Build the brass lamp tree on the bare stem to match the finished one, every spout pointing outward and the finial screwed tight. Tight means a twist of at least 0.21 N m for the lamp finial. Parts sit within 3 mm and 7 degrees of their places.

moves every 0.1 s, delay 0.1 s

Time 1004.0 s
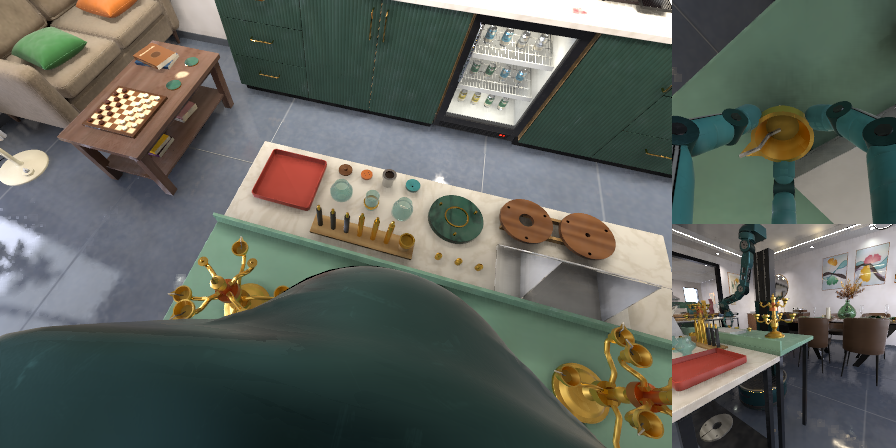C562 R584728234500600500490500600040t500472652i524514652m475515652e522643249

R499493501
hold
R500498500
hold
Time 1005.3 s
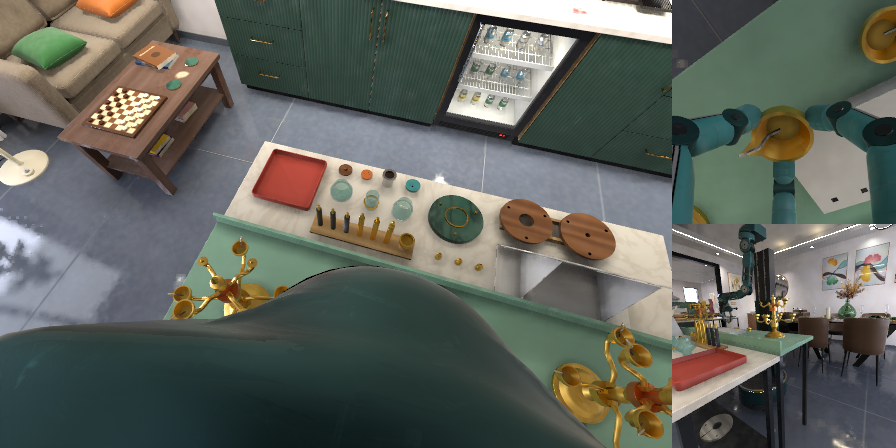C562 R581713239502600495478506597040t500472652i524514652m475515652e511644250

R479477532498484501500
R478479531499484502500
R478481530500484502500
R478483529501483503500
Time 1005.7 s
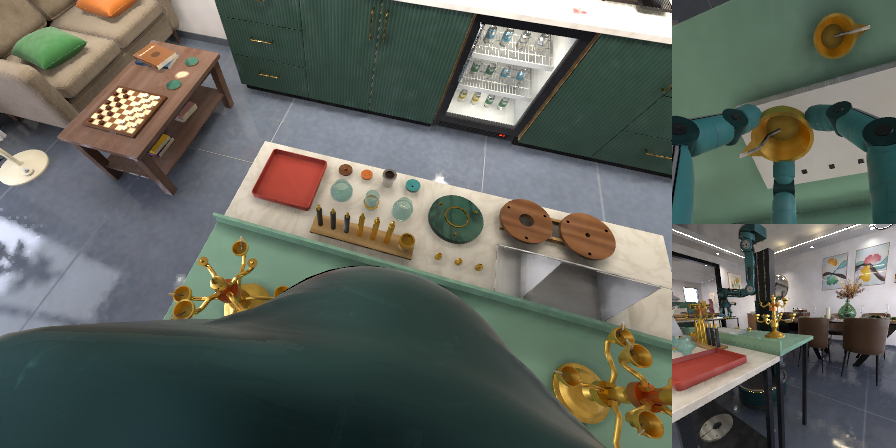C562 R573703252503600491457509590040t500472652i524514652m475515652e502645248

R478484527501483503500
R479485527501484503500
R479487526501484502500
R478489526501484503500
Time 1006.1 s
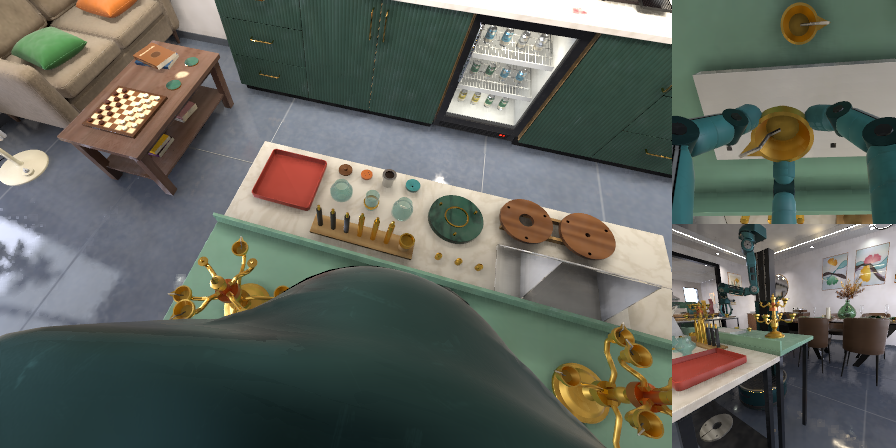C562 R562696265502600492434507575040t500472652i524514652m475515652e496644243

R477490524501484503500
R478489523501484503500
R478489521501484503500
R479490521501483502500i484492493m517489492
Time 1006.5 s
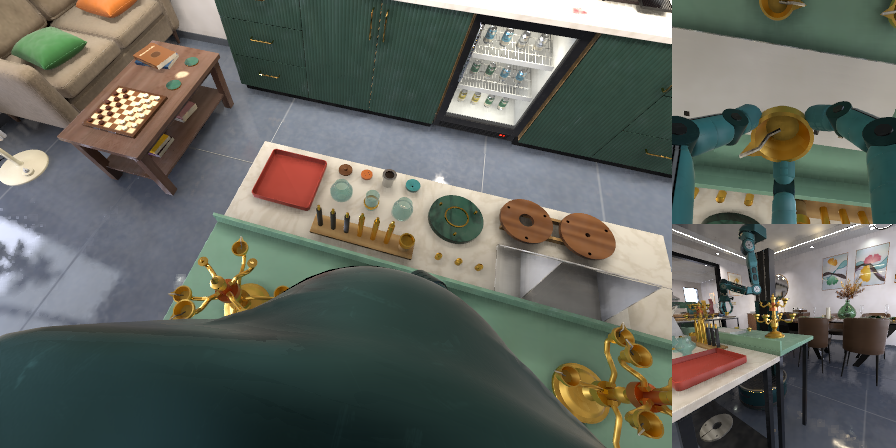C562 R554692273501600493420505560040t500472652i523514652m475515652e495644240

R479490520501484502500
R479490520501484503500
R479490519501484503500
R478490519501484503500
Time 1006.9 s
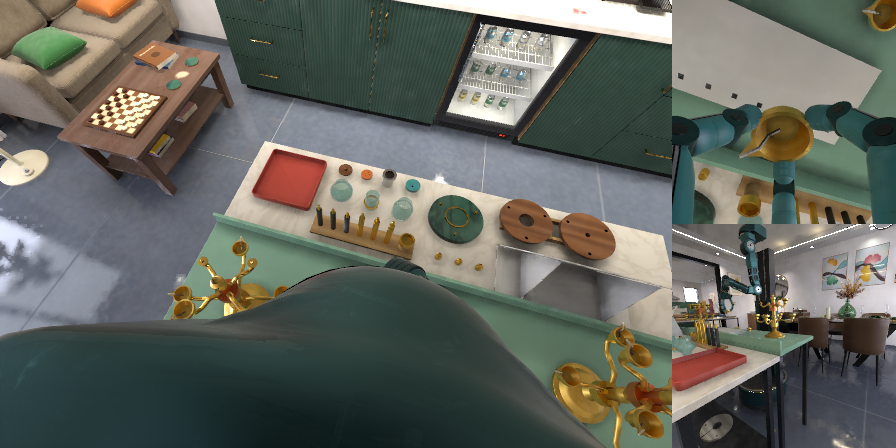C562 R545688282499600494408502540040t500472652i523514652m475515652e496644237

R476489518501484502500i484492493m517489492
R476489517501484502500i484492493m517489492
R476490517501483502500i484492493m517489492
R476491517501483502500i484492493m517489492
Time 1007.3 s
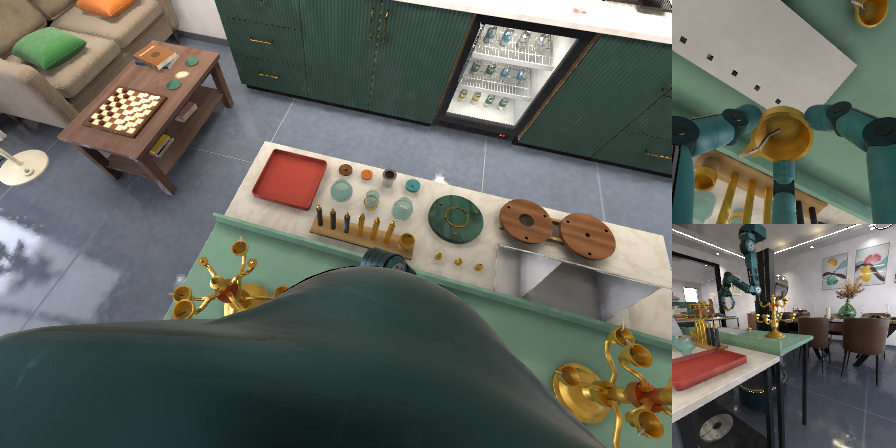C562 R536683289498600494402499518039t500472652i523514652m475515652e498644236

R475492517501484502500i484492493m517489492
R475491516501484502500i484492493m517489492
R475491515501484502500i484493493m517489492
R475491515501484502500i484493493m517488492
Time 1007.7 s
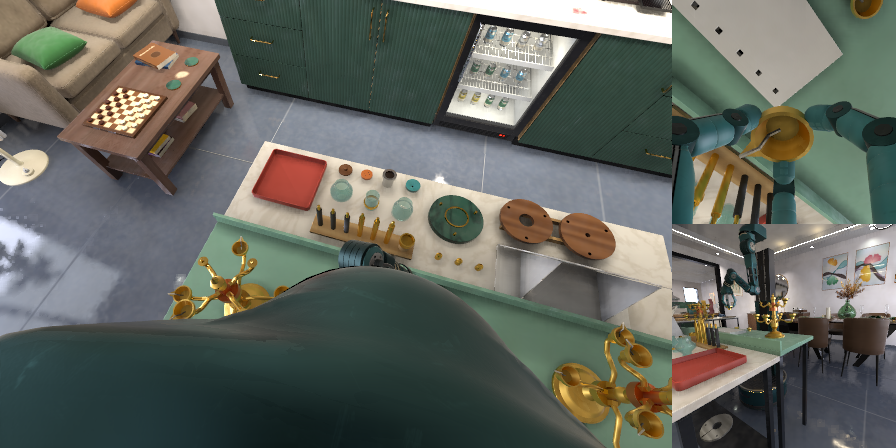C562 R526680296498600495400497494039t500472652i523514652m475515652e501644237

R473491514501484502500i484493493m517488492
R473491513502485502500i484493493m517488492
R482494508501490502500i484493493m517488492
Ri484493493m517488492
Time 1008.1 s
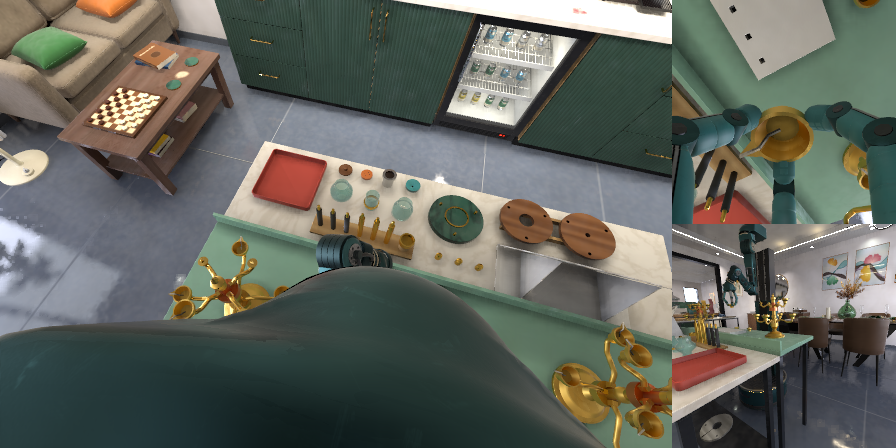C562 R515676302497600495404496472039t500472652i523513652m475515652e503644239

Ri484493493m517488492
Ri484493493m517488492
R499499500500499500500i484493493m517488492
R489495505501494500500i484493493m517488492
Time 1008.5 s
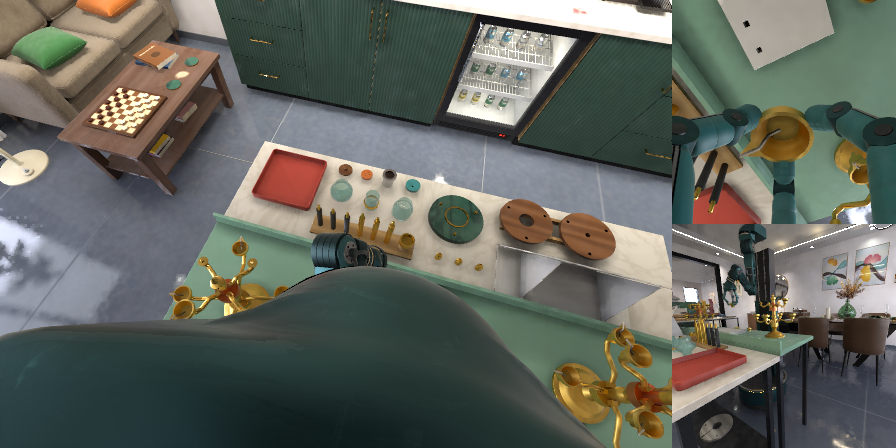C562 R513676303496600495405495468039t500472652i523513652m475515652e504644240

R477492510501488501500i484493493m517488492
R470491514502484501500i484493493m517488492
R468491514502483501500i484493493m517488492
R467490514502484501500i484493493m517488492
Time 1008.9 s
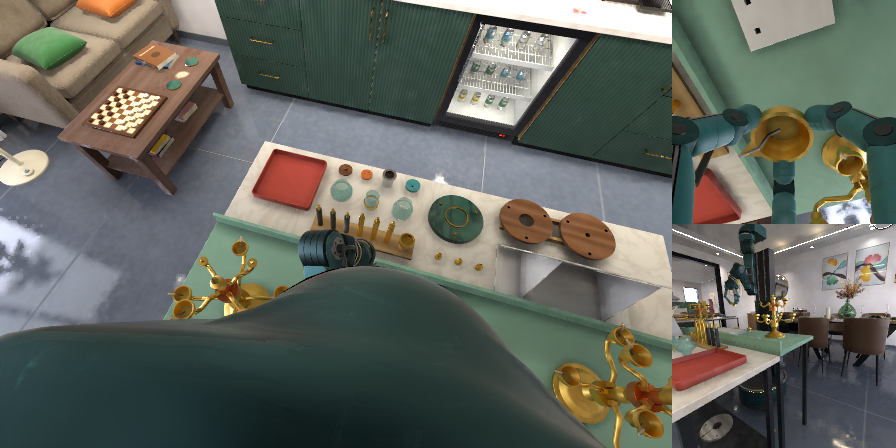C562 R505674306496600496411495455039t500472652i523513652m475515652e504645243

R465490513501484501500i484493493m517488492
R464490513502484502500i484493493m517488492
R463490512502484502500i484493493m517488492
R461489511502484501500i484493493m517488492
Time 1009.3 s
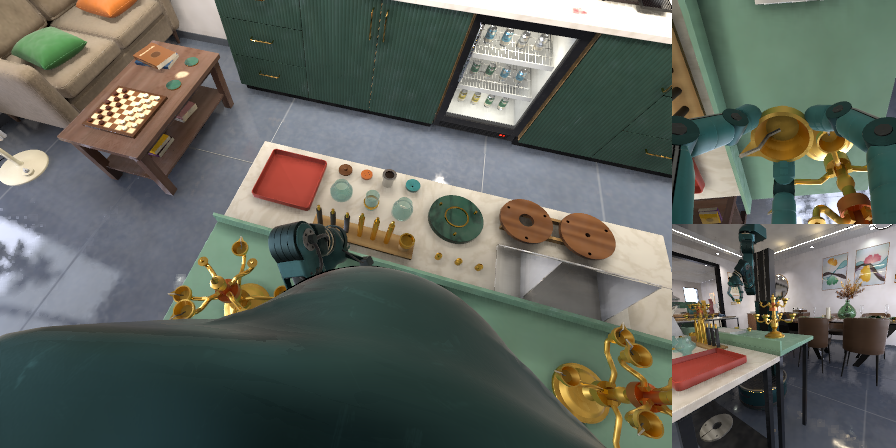C562 R491670312496600498424495435039t500472652i523513652m475515652e502645250

R458488511502484501500i484493493m517488492
R457487510502484502500i484493493m517488492
R456487509503485502500i484493493m517488492
R456488507503486501500i484493493m517488492
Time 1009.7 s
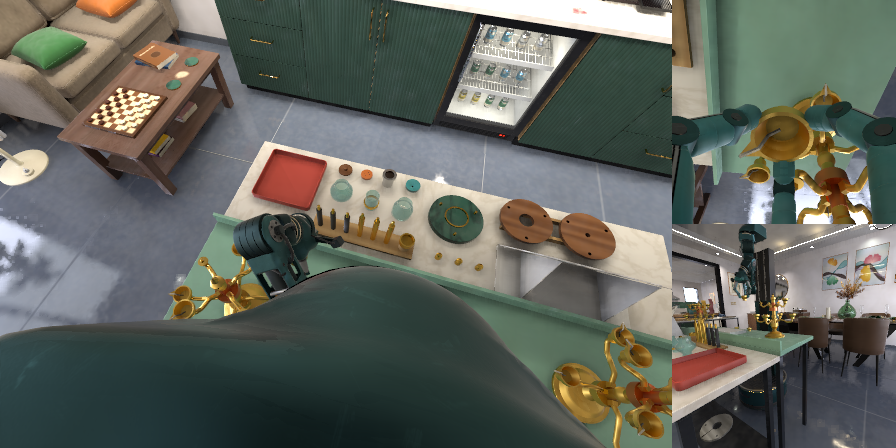C562 R474665316495600500441497420039t500472652i523513652m475515652e497644257

R455488505502486501500i484494494m517488492
R454488504502487502500i484494494m517488492
R454489503502488502500i484494494m517488492
R455489503502490502500i484494494m517488492
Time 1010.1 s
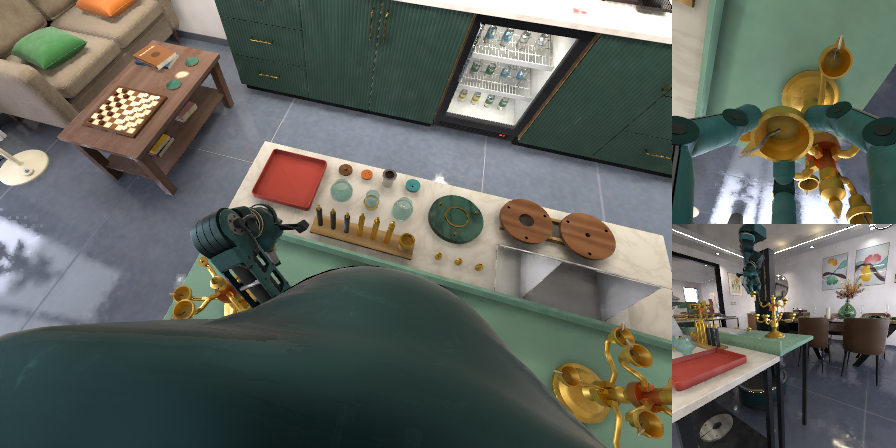C562 R455660319494600502458499409039t500472652i523513652m475515652e488642264

R455489502502490501500i484494494m517488492
R454491501502491501500i484494494m517488492
R453493499501492501500i484494494m517488492
R453495498500493501500i484494494m517488492
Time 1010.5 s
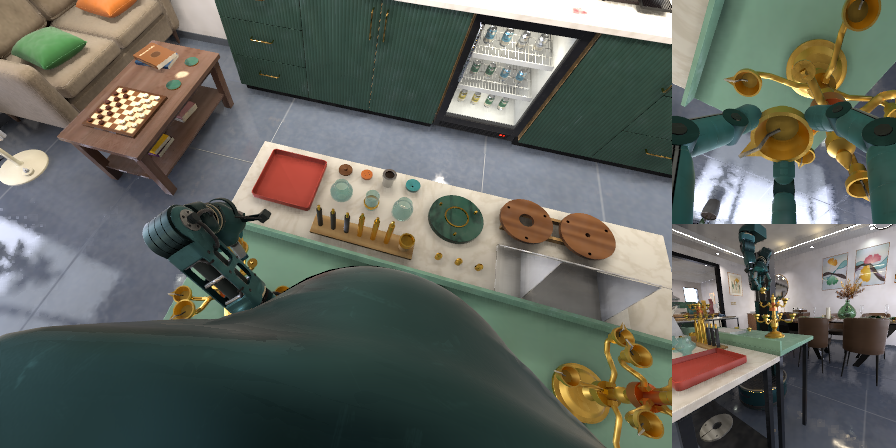C562 R436656320493600504471501404039t500472652i523513652m475515652e477639268

R454498497500494500500i484494494m517488492
R457505496500495498500i484494494m517488493
R463511494499497497500i485494494m517488493
R474517494498500496500i485494494m517487492
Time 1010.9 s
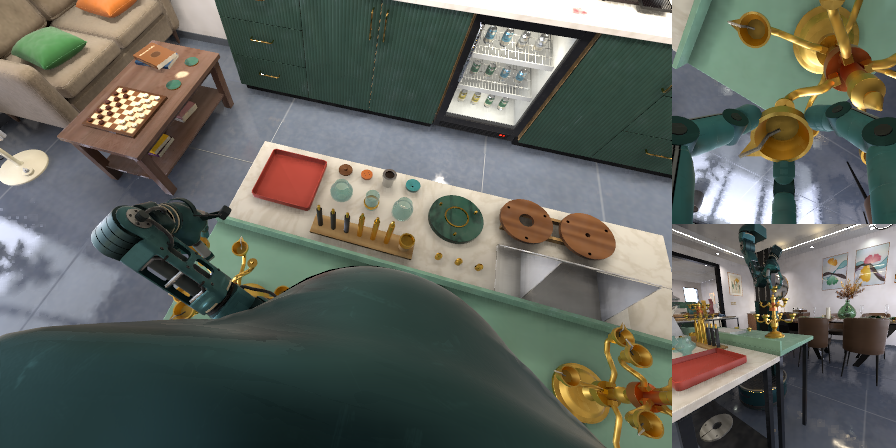C562 R417656319494600503480502402039t500472652i523513652m475515652e466633270

R485519496498501496500i485494494m517487492
R494518497i485494494m517487492
R499514499t499513495i485494494m517487492
R501508499500501500500t499513495i485494494m517487492
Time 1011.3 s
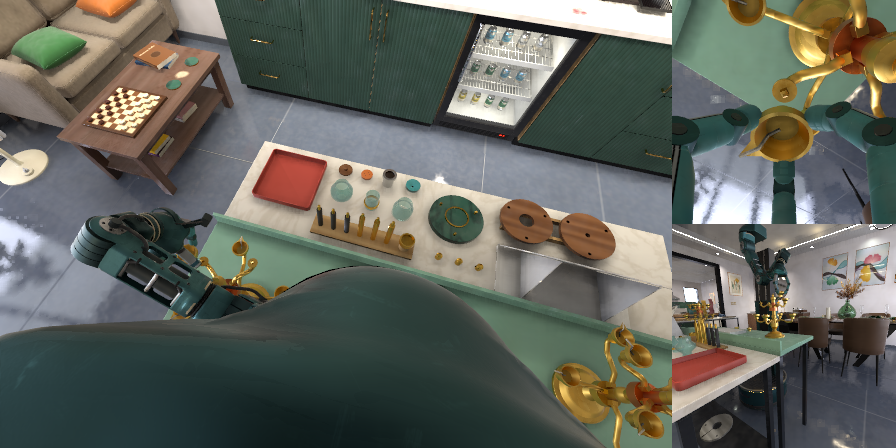C562 R410664317499600500480500402039t500472652i523513652m475515653e461630270

Rt499513495i485494494m517487492
Rt499513495i485494494m517487492
Rt499513495i485494494m517487492
Rt499513495i485494494m517487492
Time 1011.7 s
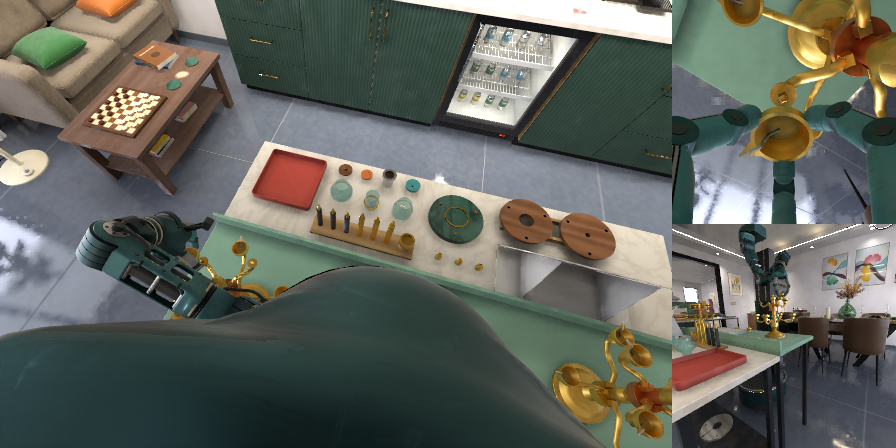C562 R410666316499600500479500402039t500472652i523513652m475515653e461631270

Rt499513495i485494494m517487492
Rt499513495i485494494m517487492
Rt499513495i485495494m517487492
Rt499513495i485495494m517487492
R502499500t499513495i485495494m517487492
R503500501t499513495i485495494m517487492
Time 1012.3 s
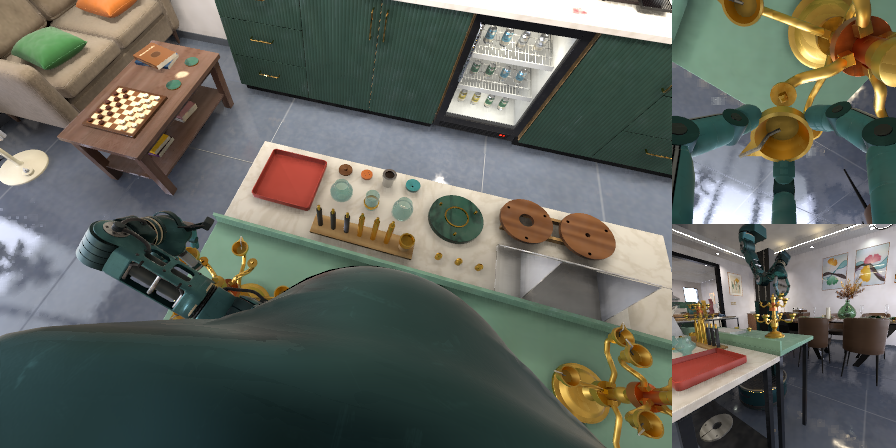C562 R410666316499600500479500402039t500472652i523513652m475515653e461631270

R505500502499499500500t499513495i485495494m517487492
R506501502t499513495i485495494m517487492
R506502502t499513495i485495494m517487492
R505503501t499513495i485495494m517487492
